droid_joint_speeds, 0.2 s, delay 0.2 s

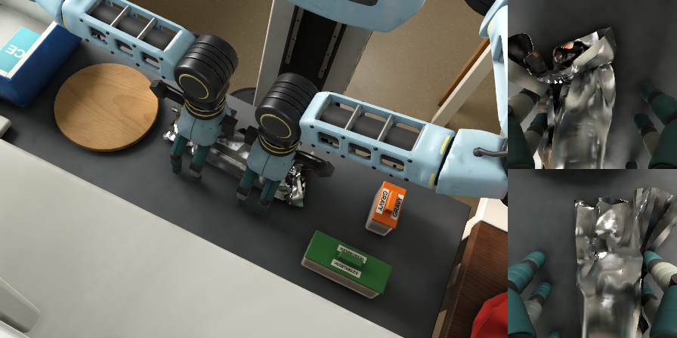R joints 64 34 -87 123 -115 92 89, 329 -65 17, 0 0 -100, -100 3 0, 92, tips 19 -54 131, 19 54 131, -19 54 131, -19 -54 131. L joints 88 29 -109 121 -102 74 93, 331 55 18, 0 0 -100, 100 -2 0, 92, tips 18 54 131, 19 -54 131, -19 -54 131, -19 54 131. Torso joints 658. Base. Camera 721 120 834, -43 -10 -90, -42 90 11

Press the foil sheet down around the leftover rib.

[0.00, -0.01, 0.00, -0.01, 0.00, 0.00, 0.00, 0.17, 0.000, 0.000, 0.000, 0.000, 0.000, 0.000, 0.000, 0.000, 0.000, 0.000, 0.000, 0.000, 0.00, 0.00, 0.00, 0.00, 0.00, 0.00, 0.00, 0.17, 0.000, 0.000, 0.000, 0.000, 0.000, 0.000, 0.000, 0.000, 0.000, 0.000, 0.000, 0.000, 0.000, 0.000, 0.000, 0.00]
